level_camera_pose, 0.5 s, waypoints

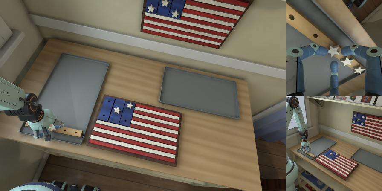R -340 772 221, 0 100 0, -100 0 -4, 33, tips 0 -24 133, 21 12 133, -21 12 132. Base. Camera 1647, 9 88 46, 99 -10 0
R415693305500600500400500496033t500500500i500500500m500500500 B500500500

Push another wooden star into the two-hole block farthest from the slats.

R415697305500600500400500495033
